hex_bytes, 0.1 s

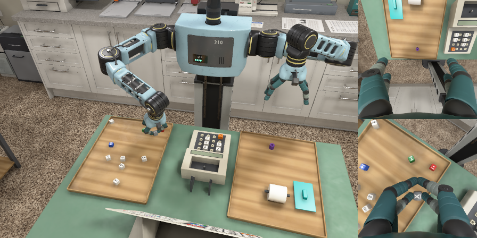R -138 810 876, -17 90 39, 92 0 39, 0, tips 19 -5 130, 19 6 130, -19 16 131, -19 -15 131. L 358 609 806, 0 100 0, -97 0 24, 112, tips 19 66 131, 19 -66 131, -19 -66 131, -19 66 131. Base. Camera 909, -2 66 75, 100 4 0

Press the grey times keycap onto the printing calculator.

78F8967C48627F5737FFF800800800800800800800800800800800800800800800800800800000800800800800800800800800800800800800800800800
